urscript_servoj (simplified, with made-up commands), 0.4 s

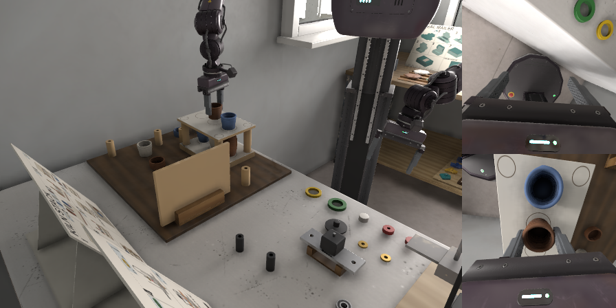R joints 13 103 -55 115 -46 -4 26, 269 -470 888, 0 0 -100, 98 -19 0, 52. L joints -42 32 -27 124 -5 -56 49, 214 114 788, 22 -18 -96, 5 -98 20, 110. Torso joints 816. Base. Camera 1225 82 1322, -78 -40 -49, -45 89 -1
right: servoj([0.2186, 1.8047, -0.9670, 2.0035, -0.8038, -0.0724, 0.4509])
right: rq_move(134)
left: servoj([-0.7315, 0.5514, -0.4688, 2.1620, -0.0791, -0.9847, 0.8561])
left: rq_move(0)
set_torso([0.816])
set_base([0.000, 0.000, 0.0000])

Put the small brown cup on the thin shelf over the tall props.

right: servoj([0.1999, 1.7577, -0.9756, 1.9668, -0.7884, -0.0978, 0.4278])
right: rq_move(102)
left: servoj([-0.7312, 0.5521, -0.4700, 2.1617, -0.0770, -0.9844, 0.8552])
set_base([0.000, 0.000, 0.0001])
